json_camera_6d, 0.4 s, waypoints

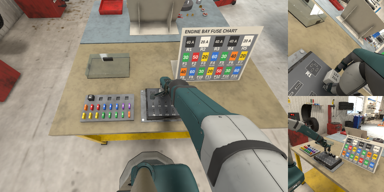R 101 -25 629, 0 47 88, -2 -88 47, 14, tips 15 27 124, 16 66 125, 7 45 62. Base. Head 88 62. Camera 612, 0 -47 -88
{"arm": {"position": [0.101, -0.025, 0.629], "rotation": [-1.000, 0.017, -0.008, -0.019, -0.885, 0.466], "gripper": 0.014, "thumb": [0.015, 0.027, 0.124], "index": [0.016, 0.066, 0.125], "middle": [0.007, 0.045, 0.062]}, "base": [0.000, 0.000, 0.000], "head": [1.536, 1.082]}

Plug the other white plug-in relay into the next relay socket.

{"arm": {"position": [0.097, -0.033, 0.605], "rotation": [-1.000, 0.018, -0.010, -0.020, -0.883, 0.469], "gripper": 0.019, "thumb": [0.015, 0.024, 0.124], "index": [0.016, 0.069, 0.125], "middle": [0.007, 0.045, 0.063]}, "base": [0.000, 0.000, 0.000], "head": [1.535, 1.082]}
